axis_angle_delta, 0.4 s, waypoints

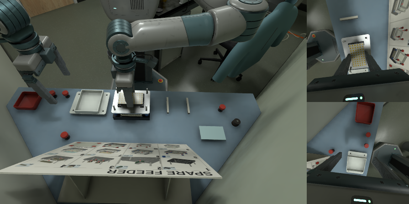R 554 -225 128, 0 1 -100, -100 1 0, 128. L 568 39 85, 0 0 -100, 100 1 0, 55. Base. Camera 921 121 578, -56 1 -83, -1 100 2

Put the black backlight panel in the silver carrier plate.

right position: 0.0 0.0 0.0; rotation: -0.57 0.81 -0.15 0.1; gripper: 12.8
left position: 0.0 0.0 -1.4; gripper: 4.5
base: 0.0 0.0 0.0
